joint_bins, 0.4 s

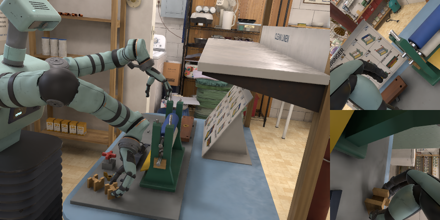R joints 117 37 -115 86 138 -128 150, 524 -205 32, -49 -38 -79, 62 -79 0, 31, tips 13 16 105, 18 59 106, 3 59 106. L joints 92 75 -51 113 105 -105 92, 555 215 206, 0 1 -100, -100 1 0, 64, tips 13 -1 104, 17 -77 105, 4 -78 105. Torso joints 156. Base. Camera 745 -881 504, -13 94 -30, 98 16 8

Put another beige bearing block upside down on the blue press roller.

131 129 127 130 130 127 128 43 130 144 124 127 118 126 128 125 127 128 128 128 128 128 128 128 205 128 128 128 128 128 128 128 128 128 128 128 128 128
